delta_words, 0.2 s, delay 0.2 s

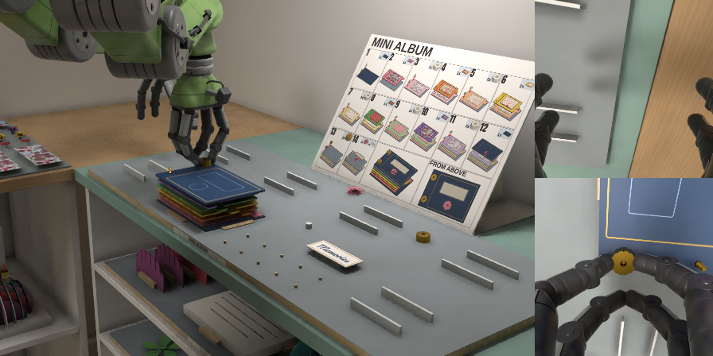R -122 397 1300, 0 100 0, -75 0 -66, 14, tips 18 -15 147, 18 15 146, -18 6 146, -18 -4 146. L -210 389 1538, 0 100 0, -68 0 74, 122, tips 18 69 147, 18 -69 147, -18 -69 147, -18 69 147. Base. Camera 1277, 0 32 95, 100 -1 0

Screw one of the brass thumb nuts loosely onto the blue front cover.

R right 16 away 4 cw 53 close 14t500517493i500476489m500478488r500523487 L right 0 close 1t500500500i500500500m500500500r500499500 B500500500
